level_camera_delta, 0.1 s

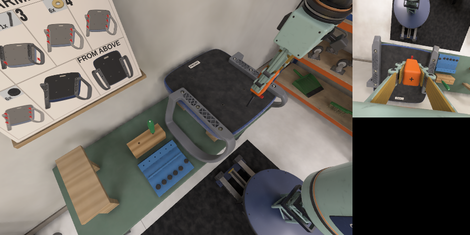R 299 433 392, -8 100 5, -77 -3 -64, 41. Base. Camera 841, -1 87 50, 100 1 0

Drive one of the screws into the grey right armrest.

R541500533501501498479 B500500500
